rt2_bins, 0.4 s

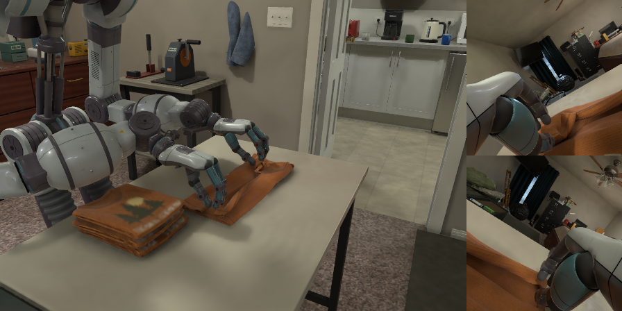R 513 -110 43, 41 -9 -91, 89 -19 42, 13, tips 21 41 153, 30 75 155, 6 75 155. L 544 180 51, 60 -3 -80, -80 3 -60, 16, tips 21 -40 153, 30 -76 155, 6 -76 154. Base. Camera 829 -878 515, -30 87 -39, 94 33 1

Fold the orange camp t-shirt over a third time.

0 115 131 143 130 139 128 213 128 126 128 128 130 128 128 130 128 115 134 142 130 141 124 207 128 130 128 128 126 128 128 126 128 128 128 128
